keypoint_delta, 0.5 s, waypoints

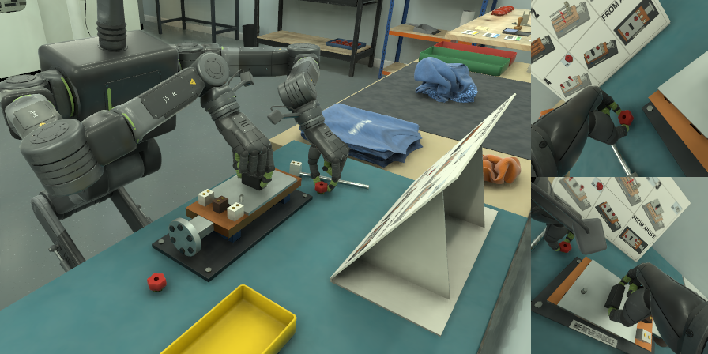R -17 436 749, -1 100 0, 79 0 -61, 28, tips 15 17 124, 15 77 125, 6 44 69, -10 40 62, -21 40 56. L 149 506 842, 0 100 0, -75 0 66, 9, tips 16 -30 124, 16 -63 125, 7 -45 62, -10 -43 56, -22 -42 51. Base. Camera 1375, 1 50 86, 100 -2 0

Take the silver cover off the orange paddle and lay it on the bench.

R499480499512499492488499510t501520496i502480496m500500496r500501495l500501496 L500501500506499495494499505t502484495i502516495m500500500r500501500l500500500 B500500500
